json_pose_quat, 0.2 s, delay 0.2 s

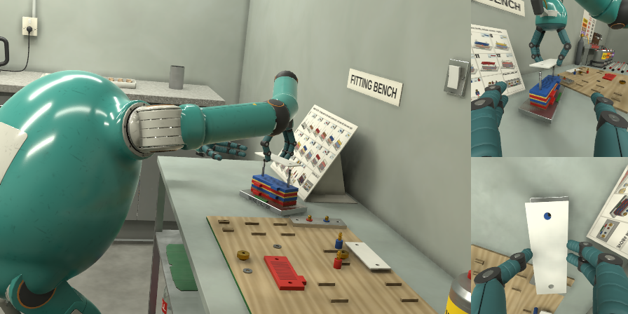R 654 -145 158, 0 0 -100, 99 -17 0, 51, tips 0 -35 145, 12 34 147, -12 34 147. L 621 19 129, 18 -98 -9, -98 -18 0, 126, tips 0 75 145, 12 -74 147, -12 -74 147. Base. Camera -782 -1230 583, 73 64 -24, 67 -73 11
{"right": {"position": [0.654, -0.145, 0.158], "rotation": [0.000, -0.764, -0.645, 0.001], "gripper": 0.051, "thumb": [0.000, -0.035, 0.145], "index": [0.012, 0.034, 0.147], "middle": [-0.012, 0.034, 0.147]}, "left": {"position": [0.621, 0.019, 0.129], "rotation": [0.433, 0.564, -0.474, 0.519], "gripper": 0.126, "thumb": [0.000, 0.075, 0.145], "index": [0.012, -0.074, 0.147], "middle": [-0.012, -0.074, 0.147]}, "base": [0.000, 0.000, 0.000]}

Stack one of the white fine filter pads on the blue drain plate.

{"right": {"position": [0.656, -0.144, 0.149], "rotation": [-0.001, -0.765, -0.645, 0.000], "gripper": 0.037, "thumb": [0.000, -0.025, 0.144], "index": [0.012, 0.025, 0.146], "middle": [-0.012, 0.025, 0.146]}}
